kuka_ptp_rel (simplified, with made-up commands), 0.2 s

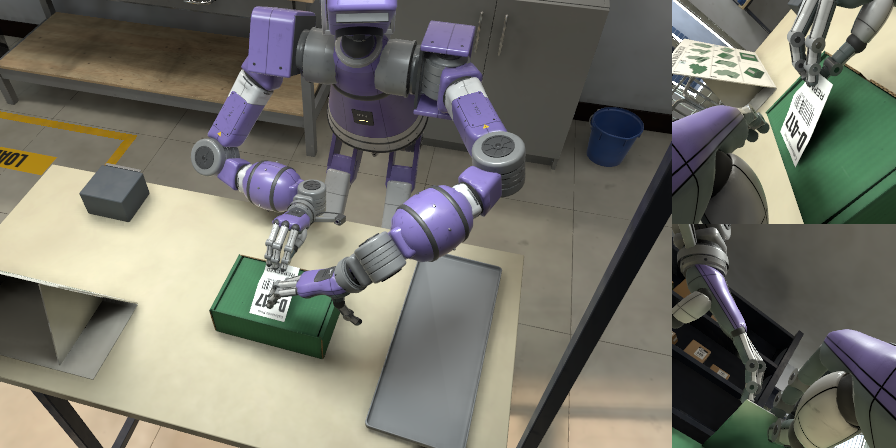R joints 58 32 -74 120 -67 -79 87, 511 -52 932, 92 -4 -39, 39 -1 92, 0, tips 15 41 124, 21 52 125, 4 53 125, -12 50 121. L joints 123 32 -104 74 129 -49 -69, 605 49 930, 20 -7 -98, 4 100 -6, 96, tips 15 36 107, 21 -130 107, 4 -130 108, -12 -131 105. Torso joints 390. Base. Camera 1225 286 1916, -64 -20 -74, -28 96 -2

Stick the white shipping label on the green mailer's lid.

R: PTP_REL {A1 -0.34, A2 0.13, A3 -1.12, A4 -0.26, A5 0.40, A6 -0.80, A7 0.58}
L: GRIP(95.5)
